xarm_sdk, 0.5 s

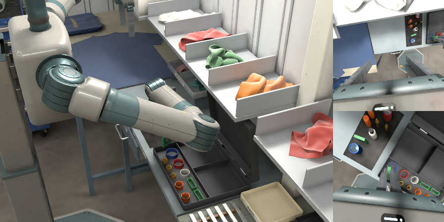R 461 -14 101, 16 7 -98, 39 -92 0, 11. L 439 407 417, 0 0 -100, 0 -100 0, 128. Base. Camera 7 -1286 1191, 28 77 -58, 94 -35 -2
right.set_servo_cartesian([460.7, -14.5, 100.7, 179.9, -10.1, 22.8])
right.set_gripper_position(74)
left.set_servo_cartesian([438.8, 407.3, 416.7, 179.8, 0.1, 0.0])
left.set_gripper_position(850)
base.move(0.0, 0.0, 0.0)

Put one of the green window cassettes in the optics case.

right.set_servo_cartesian([469.2, -116.6, 99.8, 180.3, -9.8, 46.8])
right.set_gripper_position(58)
left.set_servo_cartesian([438.9, 407.0, 416.8, 179.9, 0.1, 0.0])
base.move(0.1, 0.0, 0.0)
